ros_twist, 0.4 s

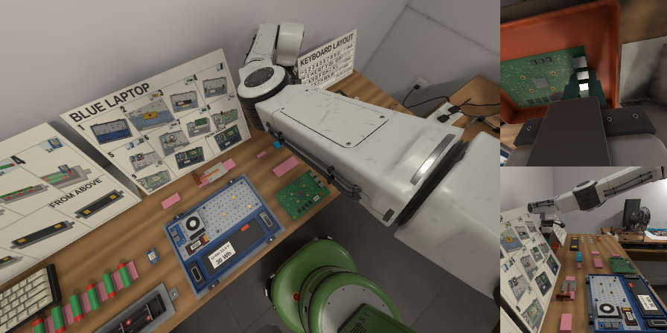R 872 -256 21, 0 0 -100, 0 -100 0, 19. Base. Head -35 68. Camera 489 162 569, 31 -22 -93, -57 -82 0

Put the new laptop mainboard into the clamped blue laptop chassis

twist: {linear: {x: 0.001, y: 0.000, z: 0.001}, angular: {x: 0.00, y: 0.00, z: 0.00}}
gripper: {position: 0.033}
cmd_vel: {linear: {x: 0.000, y: 0.000}, angular: {z: 0.000}}
head: {pan: 0.00, tilt: 0.00}
